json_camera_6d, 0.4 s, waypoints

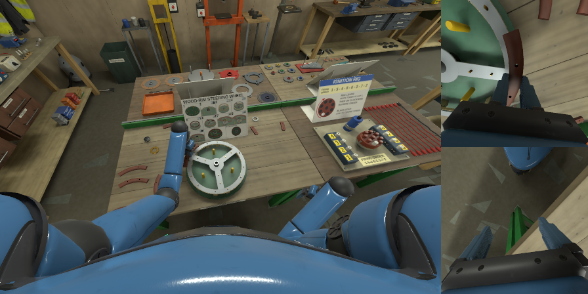R 434 267 720, 0 55 83, -84 -45 30, 94. L -191 38 875, 0 56 83, -93 -30 20, 25. Base. Camera 848, 0 -55 -83
{"right": {"position": [0.434, 0.267, 0.720], "rotation": [-0.543, 0.700, -0.464, -0.840, -0.451, 0.302], "gripper": 0.094}, "left": {"position": [-0.191, 0.038, 0.875], "rotation": [-0.363, 0.774, -0.518, -0.932, -0.302, 0.201], "gripper": 0.025}, "base": [0.000, 0.000, 0.000]}

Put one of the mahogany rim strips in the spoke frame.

{"right": {"position": [0.434, 0.267, 0.720], "rotation": [-0.543, 0.700, -0.464, -0.840, -0.452, 0.302], "gripper": 0.094}, "left": {"position": [-0.180, 0.038, 0.886], "rotation": [-0.335, 0.783, -0.524, -0.942, -0.279, 0.185], "gripper": 0.000}, "base": [0.000, 0.000, 0.000]}
